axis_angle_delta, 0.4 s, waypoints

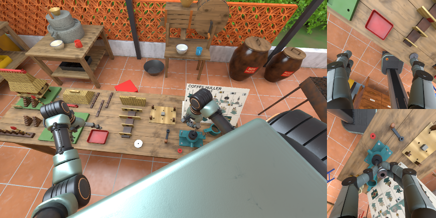R 337 -311 1019, 0 0 -100, 98 18 0, 10, tips 0 -15 145, 12 7 145, -12 16 147. L 544 236 1012, 0 0 -100, 0 -100 0, 126, tips 0 75 145, 12 -74 147, -12 -74 147. Base. Head -26 57. Camera 115 -33 1680, 48 -23 -84, -44 -90 0

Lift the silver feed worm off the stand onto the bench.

right position: 2.8 5.9 -6.1; rotation: -0.01 -0.03 -1.00 6.2; gripper: 0.0; thumb: 0.0 1.3 -0.6; index: 0.0 -0.5 -0.2; middle: 0.0 -1.5 -0.6
left position: 0.0 0.2 -0.1; rotation: -0.95 -0.31 0.02 0.1
base: 0.0 0.0 0.0
head: 0.6 -0.2
